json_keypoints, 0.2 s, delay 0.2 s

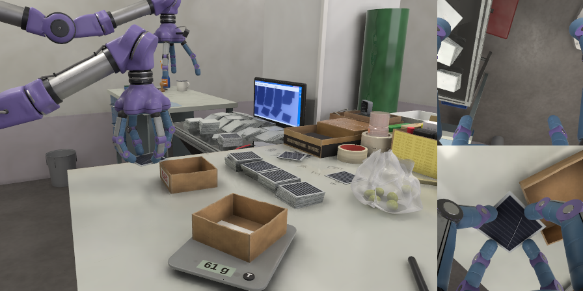R 596 -221 90, 2 1 -100, 35 -94 0, 60, tips 0 -38 179, 41 0 180, 0 41 180, -42 0 179. L 778 305 260, 0 0 -100, -35 -94 0, 195, tips 0 110 179, 110 0 179, 0 -110 179, -110 0 179. Camera 464 -1159 361, 32 91 -26, 94 -33 0
{"right": {"points": [592.9, -222.5, 209.6, 582.1, -183.7, 89.8, 609.7, -258.3, 89.5], "thumb": [0.0, -38.1, 179.1], "index": [40.7, -0.1, 179.6], "middle": [0.1, 41.1, 179.7], "ring": [-42.0, -0.2, 179.4]}, "left": {"points": [777.4, 304.9, 379.5, 739.4, 204.4, 259.2, 815.7, 405.9, 259.8], "thumb": [0.0, 109.8, 178.8], "index": [109.9, 0.0, 178.8], "middle": [0.0, -109.8, 178.8], "ring": [-109.9, 0.0, 178.8]}}

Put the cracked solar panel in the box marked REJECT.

{"right": {"points": [669.5, -235.0, 207.2, 649.6, -209.9, 87.2, 690.7, -259.4, 87.3], "thumb": [0.0, -24.5, 173.6], "index": [19.8, -0.1, 170.7], "middle": [0.2, 20.7, 171.1], "ring": [-22.3, -0.1, 171.1]}, "left": {"points": [777.4, 305.1, 379.5, 739.5, 204.5, 259.4, 815.6, 406.0, 259.7]}}
